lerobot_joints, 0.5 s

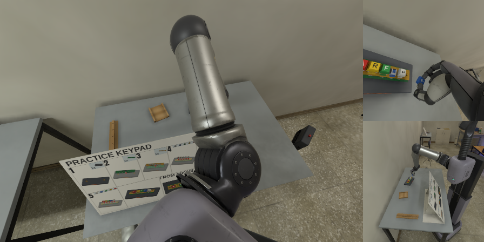R joints 120 27 -47 116 -7 24 52, 244 -536 64, -1 0 -100, 10 -100 0, 6, tips 14 25 90, 15 51 91, 5 38 53, -8 36 47. Torso joints 839. Base. Head -50 60. Camera 94 -54 676, 33 -38 -86, -76 -65 0
{"j1.pos": 120.4, "j2.pos": 27.4, "j3.pos": -47.1, "j4.pos": 115.7, "j5.pos": -7.1, "j6.pos": 23.5, "j7.pos": 52.0, "grip.pos": 8, "thumb_x.pos": 14.4, "thumb_y.pos": 25.3, "thumb_z.pos": 90.2, "index_x.pos": 15.1, "index_y.pos": 51.1, "index_z.pos": 91.5, "middle_x.pos": 5.3, "middle_y.pos": 37.6, "middle_z.pos": 52.9, "ring_x.pos": -8.2, "ring_y.pos": 35.7, "ring_z.pos": 47.2, "t1.pos": 839.1, "forward.pos": 0.0, "left.pos": 0.0, "turn_left.pos": 0.0, "pan.pos": -49.6, "tilt.pos": 59.5}

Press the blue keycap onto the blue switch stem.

{"j1.pos": 121.4, "j2.pos": 34.5, "j3.pos": -44.1, "j4.pos": 110.1, "j5.pos": -32.2, "j6.pos": 36.2, "j7.pos": 39.9, "grip.pos": 0, "thumb_x.pos": 14.8, "thumb_y.pos": 29.4, "thumb_z.pos": 88.6, "index_x.pos": 15.7, "index_y.pos": 46.9, "index_z.pos": 89.5, "middle_x.pos": 5.3, "middle_y.pos": 37.6, "middle_z.pos": 52.8, "ring_x.pos": -8.2, "ring_y.pos": 35.7, "ring_z.pos": 47.1, "t1.pos": 839.0, "forward.pos": 0.1, "left.pos": 0.0, "turn_left.pos": 0.0, "pan.pos": -49.6, "tilt.pos": 59.5}
